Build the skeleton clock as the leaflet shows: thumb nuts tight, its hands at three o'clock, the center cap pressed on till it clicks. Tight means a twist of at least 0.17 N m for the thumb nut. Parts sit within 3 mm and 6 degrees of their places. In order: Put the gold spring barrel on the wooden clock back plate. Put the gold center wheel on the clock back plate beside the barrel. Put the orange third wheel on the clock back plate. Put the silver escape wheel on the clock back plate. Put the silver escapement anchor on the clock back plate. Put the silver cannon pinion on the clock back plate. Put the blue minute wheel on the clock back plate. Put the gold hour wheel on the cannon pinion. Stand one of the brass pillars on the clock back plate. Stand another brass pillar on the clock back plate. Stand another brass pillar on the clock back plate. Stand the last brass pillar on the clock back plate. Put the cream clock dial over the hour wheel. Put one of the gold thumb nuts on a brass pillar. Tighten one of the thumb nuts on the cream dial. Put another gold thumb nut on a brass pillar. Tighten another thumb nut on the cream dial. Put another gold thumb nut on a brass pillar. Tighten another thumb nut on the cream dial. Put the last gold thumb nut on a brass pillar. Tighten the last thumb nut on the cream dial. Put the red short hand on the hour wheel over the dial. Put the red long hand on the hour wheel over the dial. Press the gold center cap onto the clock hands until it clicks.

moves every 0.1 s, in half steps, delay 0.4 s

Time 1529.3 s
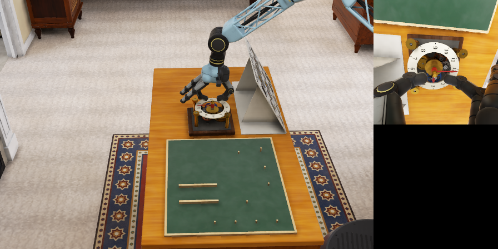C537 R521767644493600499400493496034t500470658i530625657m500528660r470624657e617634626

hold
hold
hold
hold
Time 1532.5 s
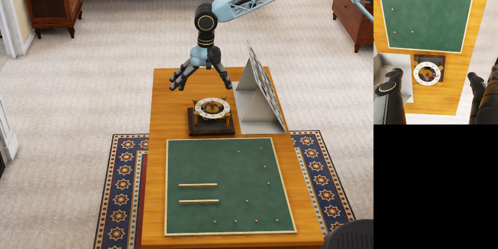C537 R512734618500600500400500496152t500407676i530625657m500591678r470624657e616622608

hold
hold
hold
hold
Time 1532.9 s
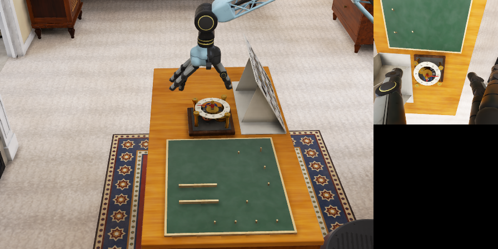C537 R512734618500600500400500496152t500407676i530625657m500591678r470624657e616622608

done
